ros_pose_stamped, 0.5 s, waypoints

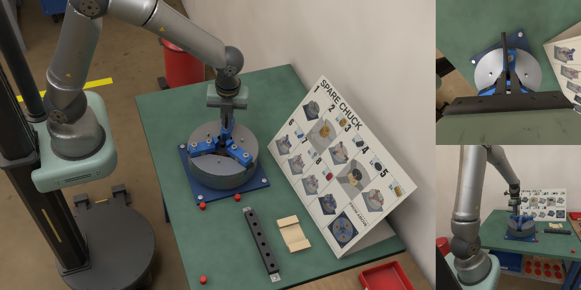R 469 -135 159, 0 0 -100, 92 -40 0, 8. Base. Camera 155 -968 1140, 21 59 -78, 95 -31 1
pose: {position: {x: 0.4693, y: -0.1354, z: 0.1591}, orientation: {x: 0.836, y: 0.549, z: 0.003, w: 0.000}}
gripper: {position: 0.0076}
base: {forward: 0.0000, left: 0.0000, turn_left: 0.000}

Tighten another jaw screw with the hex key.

pose: {position: {x: 0.4710, y: -0.1388, z: 0.1592}, orientation: {x: 0.942, y: 0.337, z: -0.002, w: 0.001}}
gripper: {position: 0.0000}
base: {forward: 0.0000, left: -0.0001, turn_left: 0.000}
